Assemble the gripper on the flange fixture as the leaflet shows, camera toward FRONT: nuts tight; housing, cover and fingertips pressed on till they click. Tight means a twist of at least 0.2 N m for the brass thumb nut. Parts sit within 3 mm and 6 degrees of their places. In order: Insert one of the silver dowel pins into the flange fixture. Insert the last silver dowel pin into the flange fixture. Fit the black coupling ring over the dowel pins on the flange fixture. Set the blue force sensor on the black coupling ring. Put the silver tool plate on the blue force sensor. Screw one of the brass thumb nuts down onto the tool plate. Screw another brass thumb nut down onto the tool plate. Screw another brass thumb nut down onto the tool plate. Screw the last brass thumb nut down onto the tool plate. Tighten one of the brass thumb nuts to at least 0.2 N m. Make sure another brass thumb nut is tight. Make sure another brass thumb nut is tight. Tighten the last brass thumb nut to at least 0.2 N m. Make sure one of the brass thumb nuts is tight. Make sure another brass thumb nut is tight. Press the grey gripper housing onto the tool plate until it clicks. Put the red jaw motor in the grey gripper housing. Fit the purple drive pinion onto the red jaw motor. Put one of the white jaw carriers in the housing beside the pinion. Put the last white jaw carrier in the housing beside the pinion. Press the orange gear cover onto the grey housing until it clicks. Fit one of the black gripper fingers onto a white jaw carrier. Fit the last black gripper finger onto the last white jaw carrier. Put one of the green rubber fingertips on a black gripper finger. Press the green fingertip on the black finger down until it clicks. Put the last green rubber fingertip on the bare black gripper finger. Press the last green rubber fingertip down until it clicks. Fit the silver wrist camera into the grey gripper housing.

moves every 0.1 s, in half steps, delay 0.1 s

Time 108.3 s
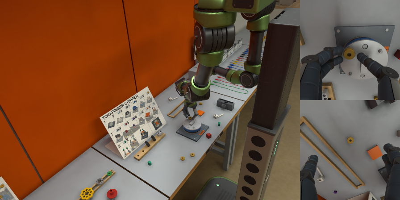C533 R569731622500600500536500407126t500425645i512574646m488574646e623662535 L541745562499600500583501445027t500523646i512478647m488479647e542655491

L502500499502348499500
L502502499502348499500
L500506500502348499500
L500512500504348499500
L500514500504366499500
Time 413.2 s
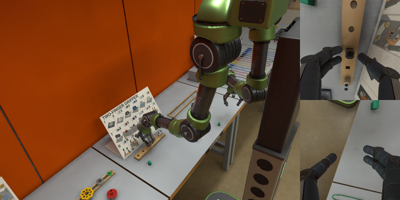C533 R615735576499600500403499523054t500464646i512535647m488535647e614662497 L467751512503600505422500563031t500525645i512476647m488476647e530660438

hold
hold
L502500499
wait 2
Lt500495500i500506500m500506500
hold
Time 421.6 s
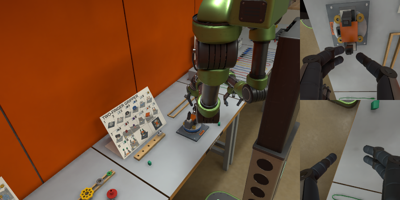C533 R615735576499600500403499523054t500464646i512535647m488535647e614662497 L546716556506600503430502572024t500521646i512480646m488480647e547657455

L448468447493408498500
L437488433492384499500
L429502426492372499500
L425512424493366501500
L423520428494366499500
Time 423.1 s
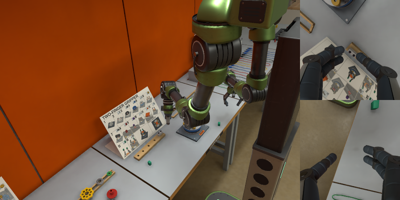C533 R615735576499600500403499523054t500464646i512535647m488535647e614662497 L500727530493596527512527404024t500521646i512480646m488480647e532657451

L433538405497370477500
L439538393491370476500
L446538380486372473500
L454538374482372471500
L460538371482374471500
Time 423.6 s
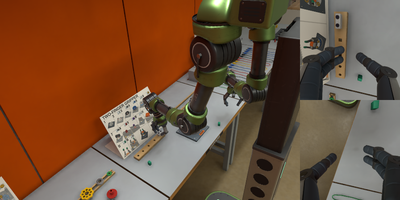C533 R615735576499600500403499523054t500464646i512535647m488535647e614662497 L486735510490598514585516451024t500521646i512480646m488480647e527659442

L460540376482374474500
L455544388487374480500
L450550404493376488500
L449552423496388495500
L453550438499404498500
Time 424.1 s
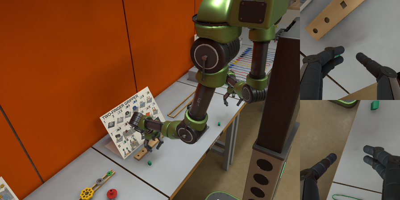C533 R614735576499600500403499523054t500464646i512535647m488535647e614662497 L477744487500600501594500533024t500521646i512480646m488480647e528661433

L462542456498428501500
L474534470498450501500
L486522483500472503500
hold
L499504496501494502500
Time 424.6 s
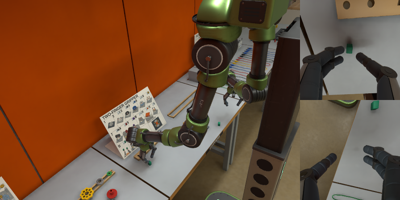C533 R614735576500600500403499523054t500464646i512535647m488535647e614662497 L471752480500600500572500569024t500521646i512480646m488480647e528661430

hold
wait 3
L500498500
L501498502
hold
hold
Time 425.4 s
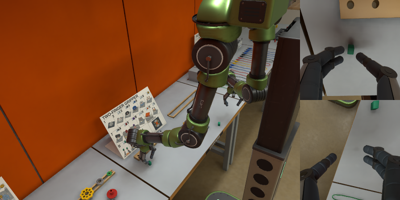C533 R614735576500600500403499523054t500464646i512535647m488535647e614662497 L471752480500600500571500571024t500521646i512480646m488480647e528661430

hold
L502514499500502500500t500504500i500496500m500497500
L503530500500504500500m500496500
L503542500i500496500
L503542500
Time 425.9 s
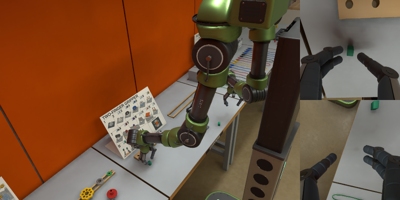C533 R615735576499600500403499523054t500464646i512535647m488535647e614662497 L471756480500600500572500570030t500524646i512477646m488477647e526661431

L502528499
L502516499
hold
hold
L502498499
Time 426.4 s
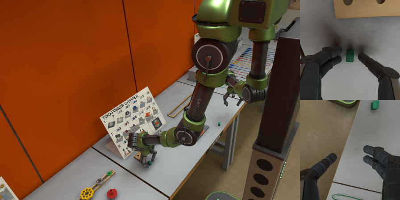C533 R615735576499600500403499523054t500464646i512535647m488535647e614662497 L471760480500600500572500569032t500525646i512476647m488476647e524660432

hold
Lt500494500i500505500m500506500
hold
Lt500494500i500505500
Lt500494500i500505500m500506500
Lt500494500i500505500m500506500
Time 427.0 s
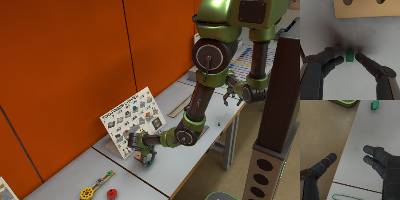C533 R614735576500600500403499523054t500464646i512535647m488535647e614662497 L471760480500600500572500569019t500518646i512481647m488482647e524660432

Lt500494500i500505500m500506500
Lt500494500i500505500m500506500
Lt500499499i500505500m500501499
Lt500496498i500502499m500503498
Lt500493497i500504498m500506498
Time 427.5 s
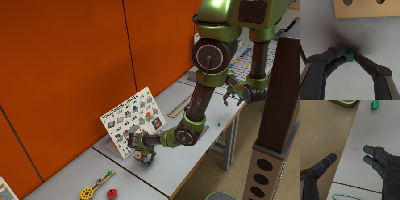C533 R614735576500600500403499523054t500464646i512535647m488535647e614662497 L471760480500600500572500569012t500515646i512486647m488486647e524660432

Lt500490496i500505497m500507497
Lm500507498
hold
Lt500492497
hold
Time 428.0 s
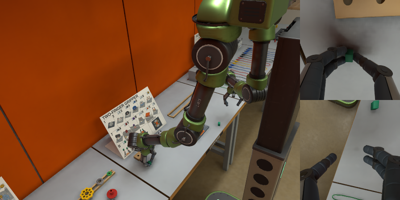C533 R614735576500600500403499523054t500464646i512535647m488535647e614662497 L471760480500600500572500569010t500513645i512485646m488486647e524660432

hold
L502494499
L503486500
L516468513
L535448531500498500500
L562428556500496500500
L584414577
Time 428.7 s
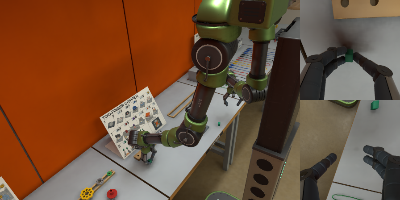C533 R614735576500600500403500523054t500464646i512535647m488535647e614662497 L474754483500600500572500570010t500513645i512485646m488486647e530661430

L600410592500494500500
L608410598500494500500
L611412601502494499500
L612414603502494499500
L613414604502494499500
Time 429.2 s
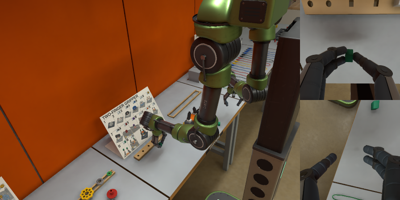C533 R615735576500600500403499523054t500464646i512535647m488535647e614662497 L493737501499600499569501572010t500513645i512485646m488486647e539663427

L614418606502494499500
L614418606502494499500
L614422606502492499500
L616422608
L614428606502492499500
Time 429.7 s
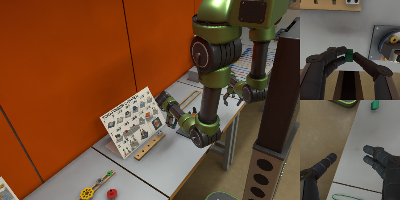C533 R615735576500600500403500523054t500464646i512535647m488535647e614662497 L515721523499600499566501575010t500513645i512485646m488486647e540662432

L609436600
L599448590502494499500
L577466569
L555482551502496499500
L531494526
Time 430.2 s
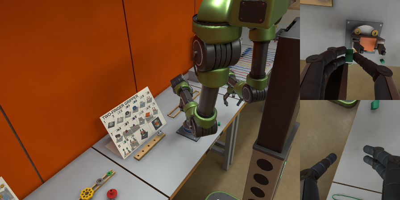C533 R615735576500600500403499523054t500464646i512535647m488535647e614662497 L535710541499600499563501578010t500513645i512485646m488486647e540660443

hold
hold
L502500499502500499500
hold
hold
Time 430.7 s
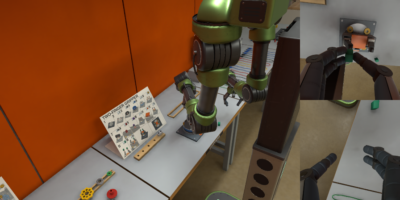C533 R615735576499600500403499523054t500464646i512535647m488535647e614662497 L538710544500600500562500578010t500513645i512485646m488486647e540660445

L502500499495506497500
L501502502489512496500
L501508502
L501514502493506498500
L502518499
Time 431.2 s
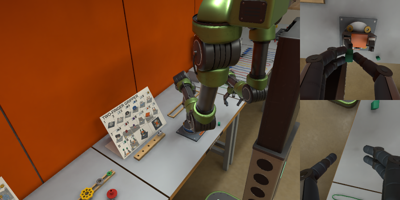C533 R615735576499600500403499523054t500464646i512535647m488535647e614662497 L538711544502600496566502575010t500513645i512485646m488486647e539659448

L500520497
L500518497
L500514497t500493498i500506498m500508497
L500510497
L500510497
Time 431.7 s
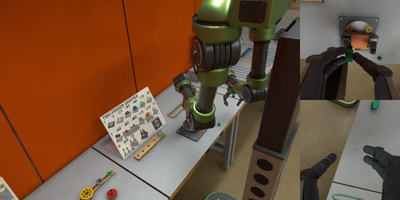C533 R615735576499600500403499523054t500464646i512535647m488535647e614662497 L538715544502600495566503575010t500513646i512485646m488486647e539659449

L500508497
L500508497
L500506497
hold
hold
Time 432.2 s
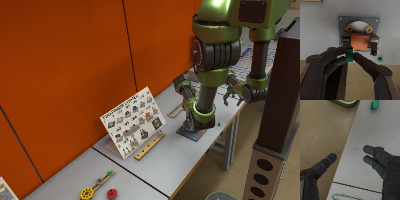C533 R615735576499600500403499523054t500464646i512535647m488535647e614662497 L538716544502600495566503575010t500513646i512485646m488486647e539659449

hold
Lt500495498i500504499m500506498
Lt500498499i500502499m500502499
Lt500501500i500499500m500499500
Lt500502500i500498500m500498500
Lt500503500i500496500m500496500
Lt500504500i500496500m500496500
Lt500504500i500497500m500497500
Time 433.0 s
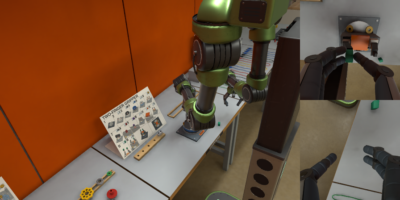C533 R615735576499600500403499523054t500464646i512535647m488535647e614662497 L538717544502600495566503575017t500516646i512482646m488483647e539659449

Li500501500m500499500
L500494497i500501500
L500482497
L499468496
L495462491
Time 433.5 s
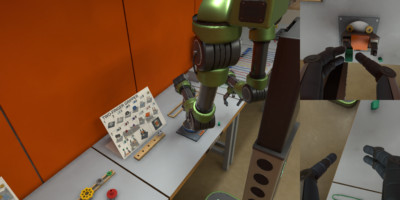C533 R615735576499600500403499523054t500464646i512535647m488535647e614662497 L538715544502600495566503575020t500519646i512482646m488482647e539659449

L489466483
L485482478
L484496477
L486508483
L491516489
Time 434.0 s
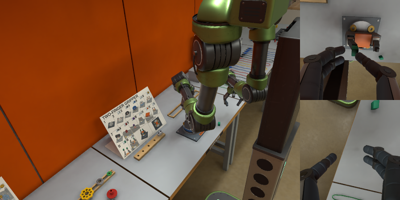C533 R615735576499600500403499523054t500464646i512535647m488535647e614662497 L535711541502600495566503575020t500519646i512482646m488482647e539660446

L498518494
L499520496
L501518494
hold
Lt500499500
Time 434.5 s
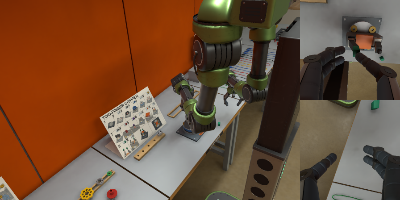C533 R615735576499600500403499523054t500464646i512535647m488535647e614662497 L535713541502600495566502575021t500519645i512482646m488482647e539660446

hold
hold
R482506484t500508500i500492500m500492500 L499498493
R461516467t500504500i500497500m500497500 L497486492497504500500
R426536441t500514497i500489498m500489498 L487482487500516500500
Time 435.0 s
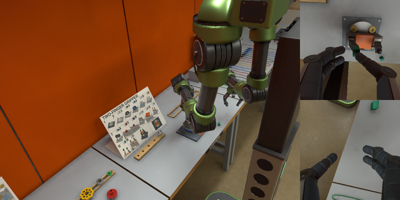C533 R613736575500600500403499523045t500468646i512531647m488531647e615662496 L535713541502600495566502575020t500519645i512482646m488482647e539660446

R401550423t500505500i500495500m500495500 L475480479502532499500
R392562415500500500500t500504500m500495500 L453492463502560499500
R397568415t500501500i500499500 L435508450503584498500
R422564434t500514495i500489497m500489497 L414522446506604498500
R447554455t500501500i500498500m500499500 L403534452510614500500
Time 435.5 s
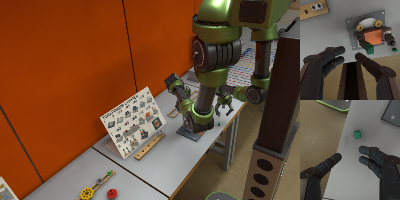C533 R593748560501600501403500523030t500477644i512524646m488524646e620662496 L526712534501600496591501542020t500519646i512482646m488482647e536659447

R473534475t500506499i500494499m500494499 L388542468517616509500
R487518487t500493503i500504502m500504502 L379552486525614519500
R496506495 L373554491527616527500
L373556488523618533500
L382552473512622534500
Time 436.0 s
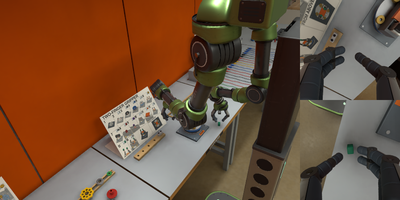C533 R590752557500600500403500524031t500476645i512523647m488523647e620662498 L501722531492599514593513466020t500519645i512482646m488482647e528657452

L392550457503626533500
L406544439492628529500
L418540422483626524500
L432532408474618515500
L448528398468604508500
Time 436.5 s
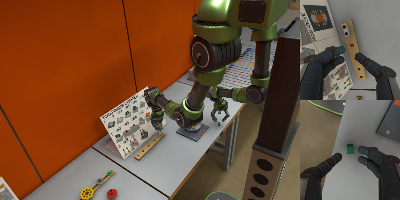C533 R590752557500600500403500524032t500475645i512524647m488524647e620662498 L482731520490597520532522408020t500519645i512482646m488482647e526656452

L466520399466584499500
L481514405467564493500
L492508422474544493500
L497504441479530493500
L500502464
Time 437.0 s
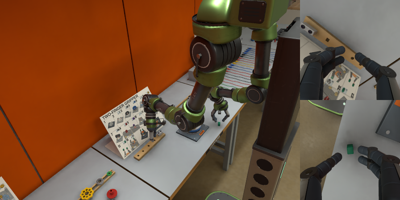C533 R590752557500600500403500524032t500475645i512524647m488524647e620662498 L478735502500600503489503401020t500519645i512482646m488482647e527658448

hold
hold
hold
hold
R499514498
R499530498
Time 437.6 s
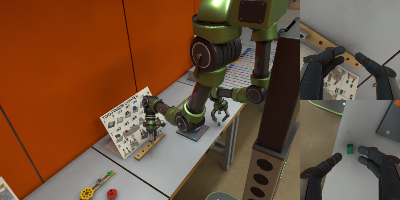C533 R590753557500600500403500524032t500475645i512524647m488524647e620662498 L478735500500600500486500401020t500519645i512482646m488482647e527658447

R500542500
R500542500
R502528499
hold
hold
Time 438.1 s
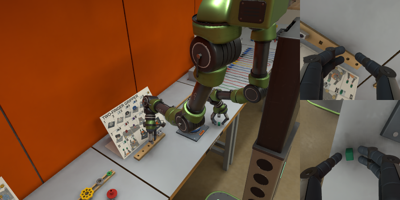C533 R589759557500600500403500524032t500475645i512524647m488524647e618662500 L478735500500600500486500401020t500519645i512482646m488482647e527658447

R502500499
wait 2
Rt500505500i500495500m500494500
hold
Rt500505500i500495500
Rt500505500i500495500m500494500
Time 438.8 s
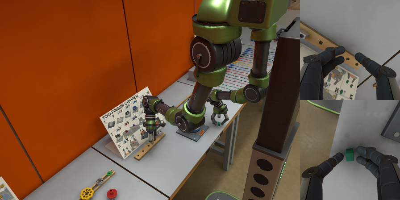C533 R589760557500600500403500524023t500480645i512520647m488519647e618662501 L478735500500600500486500401020t500519645i512482646m488482647e527658447

Rt500505500i500495500m500494500
Rt500505500i500495500m500494500
Rt500505500i500495500m500494500
Rt500505500i500495500m500494500
Rt500501500i500499500m500498500
Rt500504498i500497498m500496498
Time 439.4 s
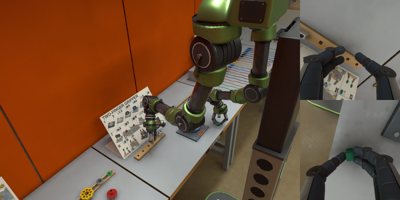C533 R589759557500600500403500524011t500485646i512514647m488512648e618662501 L478735500500600500486500401020t500519645i512482646m488482647e527658447

Rt500507497i500495498m500494497
Rt500509496i500494497
Ri500494498m500493497
hold
Rt500506498i500494498
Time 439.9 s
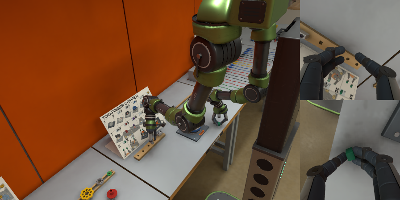C533 R589760557500600500403500524005t500489644i512513646m488508645e618662501 L478735500500600500486500401020t500519645i512482646m488482647e527658447

Ri500493498m500498500
Rm500499500
Ri500493498
Rm500499500
hold
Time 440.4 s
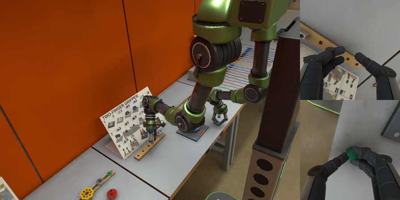C533 R589760557500600500403500524003t500489644i512512647m488506645e618662501 L478735500500600500486500401020t500519645i512482646m488482647e527658447

Rt500504499
hold
hold
R500494497
R499486498500498500500
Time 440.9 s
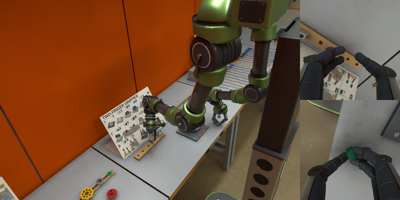C533 R589759557500600500403500524004t500489645i512513647m488506645e618662500 L478735500500600500486500401020t500519645i512482646m488482647e527658447

R488460497500490500500
R470432498500476500500
R445400498500458500500
R423378497501442502500
R402368498502428503500
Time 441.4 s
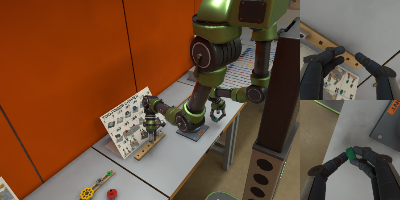C533 R582746557500600500400500505004t500489645i512513647m488506645e621662499 L478735500500600500486500401020t500519645i512482646m488482647e527658447

R390364500504420505500i500491496
R383366501504414505500
R382370499504412502500
R389378496503416500500
R400392493502422499500
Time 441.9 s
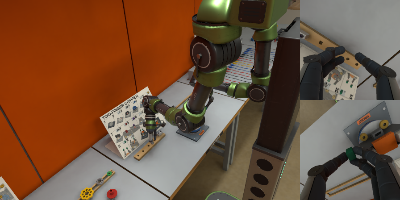C533 R560720558497600502413499451004t500489645i512513647m488506645e620662503 L478735500500600500486500401020t500519645i512482646m488482647e527658447

R417416489500434497500
R436442487499446496500
R456474486498462497500
R476498489498476497500
R488508491
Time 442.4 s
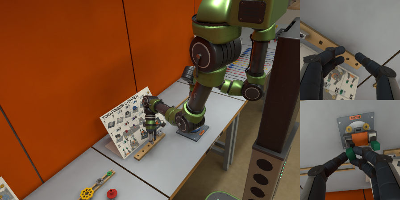C533 R547709556499600501436500423004t500489645i512513647m488506645e615663507 L478735500500600500486500401020t500519645i512482646m488482647e527658447

hold
hold
hold
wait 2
R503500500495518504500
R504500502493538508500
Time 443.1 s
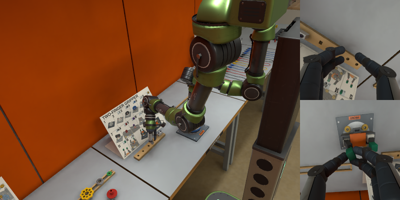C533 R547710555499600500436499423004t500489645i512513647m488506645e615663507 L478735500500600500486500401020t500519645i512482646m488482647e527658447

R505502506490554513500i500490496m500501500
R504504505491546512500
R505504503493530508500
R503502500
hold
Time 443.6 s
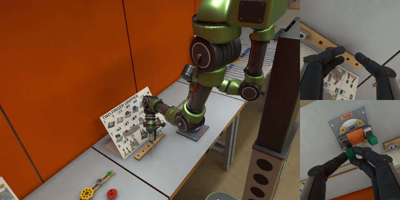C533 R547711556492600496419491442004t500489645i512513647m488506645e613663508 L478735500500600500486500401020t500519645i512482646m488482647e527658447

hold
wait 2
R502494499
R503492500
R503492500501498502500
hold
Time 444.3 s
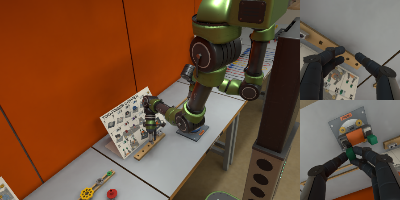C533 R547710556492600495419491443004t500489645i512513647m488506645e613663508 L478735500500600500486500401020t500519645i512482646m488482647e527658447

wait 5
R500498497
hold
hold
R502496499
R503492500
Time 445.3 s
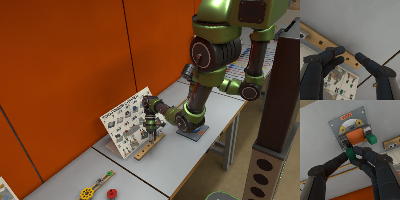C533 R547710556492600496419491442004t500489645i512513647m488506645e613663508 L478735500500600500486500401020t500519645i512482646m488482647e527658447

R503492500501500502500
hold
hold
hold
R502496499
R503494500
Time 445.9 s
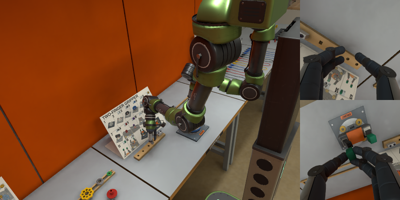C533 R547709556491600496419490442004t500489645i512513647m488506645e614663507 L478735500500600500486500401020t500519645i512482646m488482647e527658447

hold
hold
R502496499
hold
hold
hold
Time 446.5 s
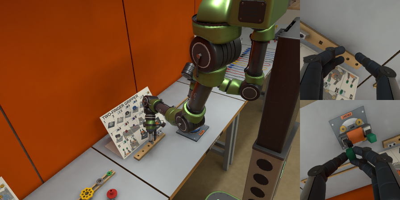C533 R547708557491600496419490442004t500489645i512513647m488506645e613663508 L478735500500600500486500401020t500519645i512482646m488482647e527658447

R489500509504508505500t500504499m500502501
R472502520507516512500
R447502539514524524500
R427500553517532535500
R416500559516550543500
